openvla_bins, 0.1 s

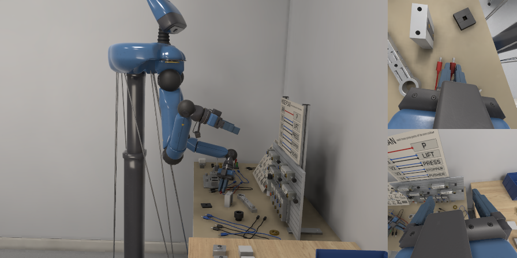R 171 -2 1677, 91 38 19, 13 17 -98, 94. L 164 359 2280, -28 90 -33, -88 -10 46, 14. Base. Camera 785, 3 -98 -17

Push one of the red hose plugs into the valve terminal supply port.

128 128 128 128 128 128 255 129 109 125 127 125 128 0 128 128 128
